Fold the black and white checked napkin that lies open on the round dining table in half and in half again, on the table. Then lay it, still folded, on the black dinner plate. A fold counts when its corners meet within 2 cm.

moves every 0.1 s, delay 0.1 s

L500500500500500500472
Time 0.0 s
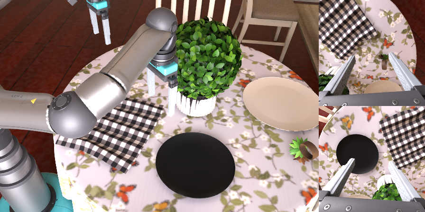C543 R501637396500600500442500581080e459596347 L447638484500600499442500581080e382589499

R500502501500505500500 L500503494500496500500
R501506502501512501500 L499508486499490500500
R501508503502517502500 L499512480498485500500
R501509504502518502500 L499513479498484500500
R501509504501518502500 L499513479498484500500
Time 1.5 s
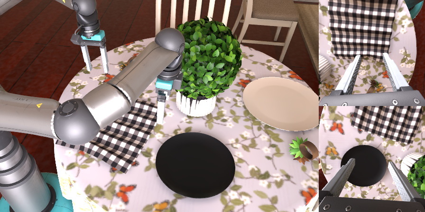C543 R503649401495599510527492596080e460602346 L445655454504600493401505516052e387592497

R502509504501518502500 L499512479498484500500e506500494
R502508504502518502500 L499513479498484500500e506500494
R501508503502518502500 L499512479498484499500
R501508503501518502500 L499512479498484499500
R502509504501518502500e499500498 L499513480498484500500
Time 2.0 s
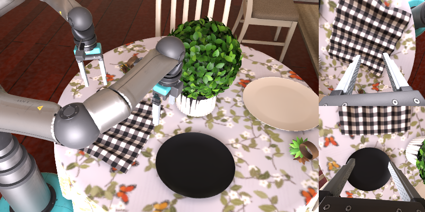C543 R503653403495599514558491581080e460603346 L445662443507599491401506486052e391592493

R502508504502518501500 L499512480498485500500
R501508504502518501500 L500512479498485500500
R501509503501518502500 L500512479498484500500
R502509504501518502500 L499512480498484499500
R502508503502518502500 L499512480498484499500
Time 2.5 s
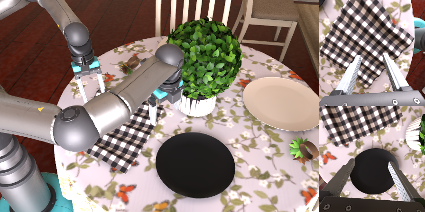C543 R504658405498598518582492557080e460604345 L444669432509599491409505458052e396593488

R502508503502518502500 L499512479498484500500
R502509503502518502500 L499513479498484500500
R502509504502518502500 L499512479498484500500
R501508504501518502500 L499512480499484499500
R501508503501518502500 L499512480499484499500
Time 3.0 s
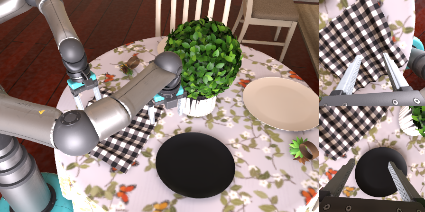C543 R505662407501598521596494526080e460606344 L443675421512599491426503433052e401594480

R502508504502518501500 L499512480498484500500
R502508503502518501500 L499512479498484500500
R502509503501518502500 L500512480498484500500
R502509503501518502500 L499512480498484499500
R502508504502518502500e500499500 L499514482498486499500
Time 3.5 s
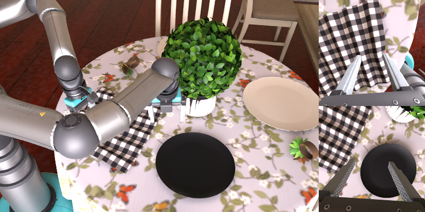C543 R506667408505597522600496493080e460608343 L443682410515599492449501414052e406596471

R502508503502518502500 L499517484499488500500
R502508503502518502500 L500522489499491500500e507509484
R502509503501518502500 L500527493499495500500
R501506502501514501500 L500522497
hold
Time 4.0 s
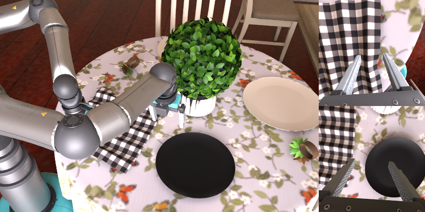C543 R507671410510597523592500462080e460608343 L443693404516598493461499408052e410602464

R500501500
L500500501
hold
L500507500499500500500
L500518500496500501500e500523509
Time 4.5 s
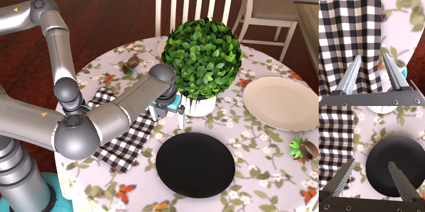C543 R507671410510597523592500461080e460608343 L443695404516598492461499408052e410603464

L500524500496500502500e500532510
L500523501497500501500e500524505
L500516500
L500507500499500500500
hold
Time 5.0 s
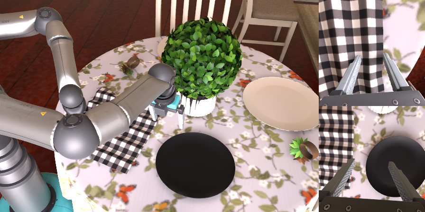C543 R507671410510597523592500461080e460608343 L443702404515598488461495408052e410612467

hold
hold
L501505503499500501460
L502505506499500501460
L503504508499500501460
L502503507499500501490
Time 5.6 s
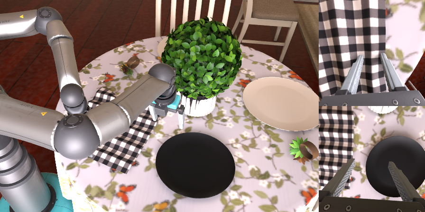C543 R507671410510597523592500461080e460608343 L444703407515598489461495408032e409612468

L502502506499500501490
L502501507499500500490
L503501508499500500490
L503500508500500500490
L502500506500500500491
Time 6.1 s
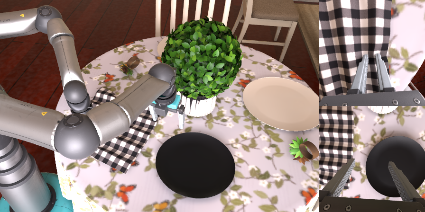C543 R507671410510597523592500461080e460608343 L445703410514598488461494408010e408612471

L501500502500500500495
hold
hold
hold
L501479504502500499500
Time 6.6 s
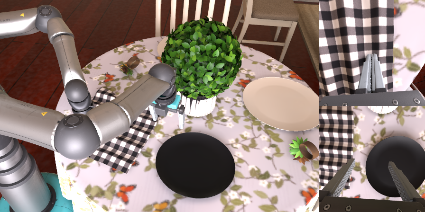C543 R507671410510597523592500461080e460608343 L445703410514598488461494408001e408612471

L503457508504500499500
L504448510504500499500
L505450511
L505451514501500500500
L506452515501500500500
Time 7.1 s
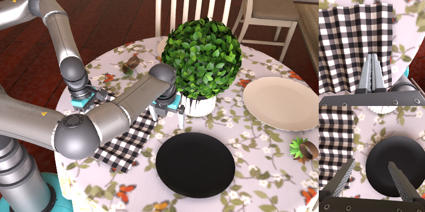C543 R507671410510597523592500461080e460608343 L448675417516598492461499408001e404597476

L506452515
L506455514
L504471510
hold
L501500500
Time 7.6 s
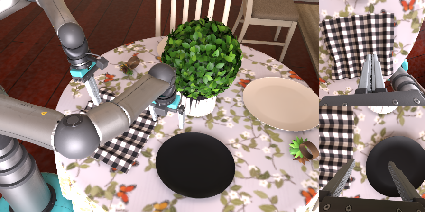C543 R507671410510597523592500461080e460608343 L450660422516598493461500408001e400589479

hold
hold
hold
L496516489500500499540
L491532478501500499540
L489539473502500500540e514510478
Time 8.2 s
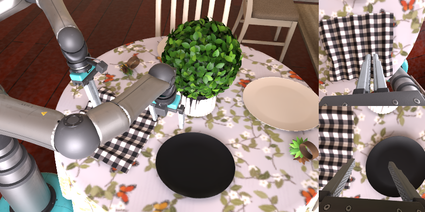C543 R507671410510597523592500461080e460608343 L448667417517598493461501408014e402591476

L490538474502500499540
L490538477501500499538
L491538479
L494536485
L497535491501500499500
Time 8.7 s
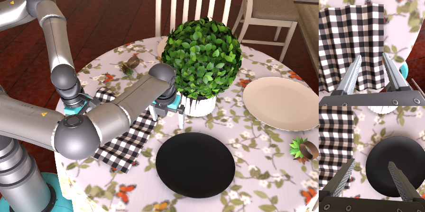C543 R507671410510597523592500461080e460608343 L443687406517598495461503408059e409599465

L499532497e506524493
R500500500 L499529499500500500500e503530502
L500524500e501528504
L500519500e500525504
Re500498501 L500510500e498515502
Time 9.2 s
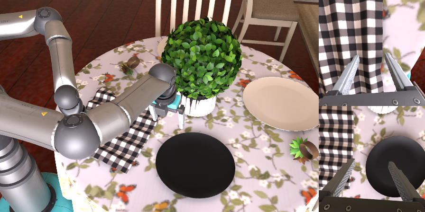C543 R507671410510597523592500461080e460609343 L443701405518598496461503408061e410613464

L500503500
hold
hold
hold
L501500503500500500460
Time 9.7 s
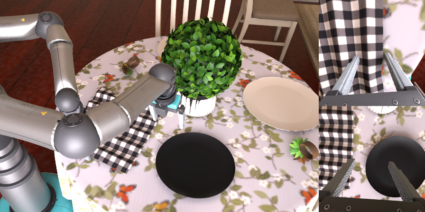C543 R507671410510597523592500461080e460608343 L443702405518598496461503408061e410615465

L502500506500500500460
L503500507500500500460
L503500507500500500490
L503501507500500500490
L503501507500500500490
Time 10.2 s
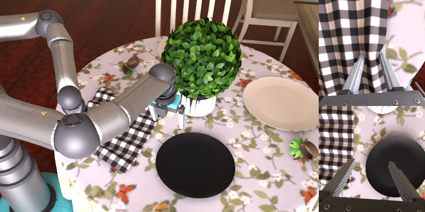C543 R507671410510597523592500461080e460608343 L444702408518598496461503408038e410614467

L503501506500500500490
L502500506500500500490
L501500504500500500490
L500500502500500500490
L500500500500500500491
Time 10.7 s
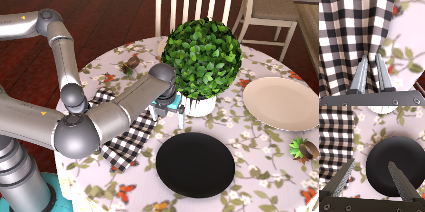C543 R507671410510597523592500461080e460608343 L445702411518598496461503408018e409614469

L500500500500500500491
L500500499500500500495
L500500499500500500495
hold
hold
L502479504499500500500
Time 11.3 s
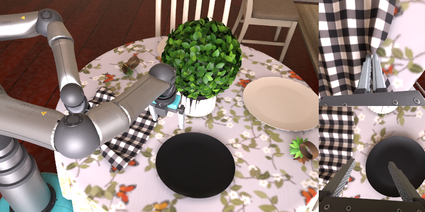C543 R507671410510597523592500461080e460608343 L445702410518598496461503408002e409614469

L503458508498500501500
L504449511497500501500
L505451512
L506451514
L506451515
